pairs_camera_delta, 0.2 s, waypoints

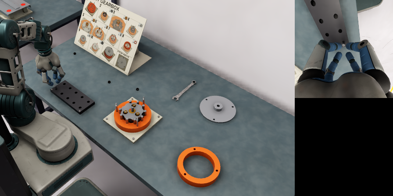R -446 -88 1509, 0 70 72, -98 -15 15, 24, tips 0 -22 158, 22 0 158, 0 22 157, -21 0 157. Base. Camera 1966, 0 -69 -72

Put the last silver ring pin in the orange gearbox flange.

position x=+1 y=+0 z=+0 rotation rx=+0.1 ry=-0.2 rz=+0.2 grip=+1 thumb thumb_x=+0 thumb_y=-1 thumb_z=+0 index index_x=+0 index_y=+0 index_z=+0 middle middle_x=+0 middle_y=+0 middle_z=+0 ring ring_x=+0 ring_y=+0 ring_z=+0 | base forward=+0 left=+0 turn_left=+0.0
